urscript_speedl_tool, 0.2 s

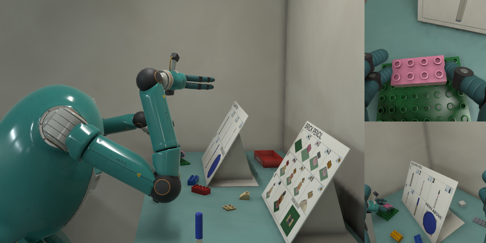R 24 137 1575, 51 7 86, 85 12 -52, 126, tips 0 -75 146, 12 74 147, -12 74 147. L -19 497 2091, 67 67 33, 30 16 -94, 60, tips 0 30 144, 12 -51 147, -12 -44 148. Base. Camera 548, 0 17 99, 100 1 0

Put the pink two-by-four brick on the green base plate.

speedl(in_tool([0.000, 0.000, 0.000, 0.00, 0.00, 0.00]), a=5) # right
rq_move(0) # right
set_thumb([0.000, 0.000, 0.000]) # right
set_index([0.000, 0.000, 0.000]) # right
set_middle([0.000, 0.000, 0.000]) # right
speedl(in_tool([-0.073, -0.001, -0.014, 0.03, -0.01, -0.02]), a=5) # left
rq_move(164) # left
set_thumb([0.000, 0.000, 0.000]) # left
set_index([0.000, 0.000, 0.000]) # left
set_middle([0.000, 0.000, 0.000]) # left
set_base([0.000, 0.000, 0.00])
